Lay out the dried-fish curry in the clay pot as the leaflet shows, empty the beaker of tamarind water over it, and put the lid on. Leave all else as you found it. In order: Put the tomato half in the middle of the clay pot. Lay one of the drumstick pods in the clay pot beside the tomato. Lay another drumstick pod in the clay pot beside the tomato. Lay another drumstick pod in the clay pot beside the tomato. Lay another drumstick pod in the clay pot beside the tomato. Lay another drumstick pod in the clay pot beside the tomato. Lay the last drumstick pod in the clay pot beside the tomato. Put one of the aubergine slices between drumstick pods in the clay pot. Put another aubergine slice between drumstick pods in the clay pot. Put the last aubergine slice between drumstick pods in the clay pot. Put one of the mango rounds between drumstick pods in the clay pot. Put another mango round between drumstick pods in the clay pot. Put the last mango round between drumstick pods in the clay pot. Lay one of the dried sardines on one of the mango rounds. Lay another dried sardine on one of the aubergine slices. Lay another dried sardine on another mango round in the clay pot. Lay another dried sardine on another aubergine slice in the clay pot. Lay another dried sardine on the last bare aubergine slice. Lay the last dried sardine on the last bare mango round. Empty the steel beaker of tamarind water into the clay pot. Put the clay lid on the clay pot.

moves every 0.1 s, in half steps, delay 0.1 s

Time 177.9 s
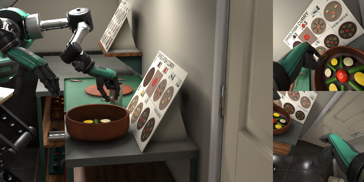C515 R427584549500600500600500491096t515488623i521606624m504606625r487607622l472604602e318540542 L477613632518598511403520484006t516468625i516438626m507455562r490457556l478458551e441551706

L497520490
hold
L500500500
hold
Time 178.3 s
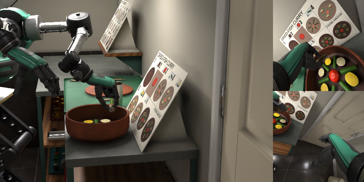C515 R427584549500600500600500491096t515488623i521606624m504606625r487607622l472604602e318540542 L476618628519598511404521483006t516468625i516438626m507455562r490457556l478458551e440554701

hold
hold
L511520504
L521540505
L522556503
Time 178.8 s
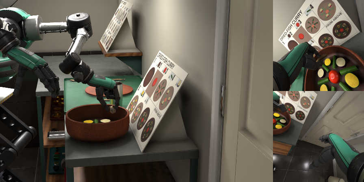C515 R427584549500600500600500491096t515488623i521606624m504606625r487607622l472604602e318540542 L478621628519598511404521483006t516468625i516438626m507455562r490457556l478458551e440555701

L515554501e499524489
L506546500
L502530501t501492498i501507498
L497518501t500497499i500502499
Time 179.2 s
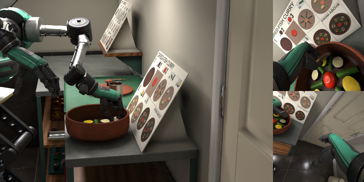C515 R427584549500600500600500491096t515488623i521606624m504606625r487607622l472604602e318540542 L481631629519598511404521483006t516468625i516438626m507455562r490457556l478458551e440560700

L497510501t500501500i500499500
Li500499500
Lt500502500i500499500
Lt500503500i500498500
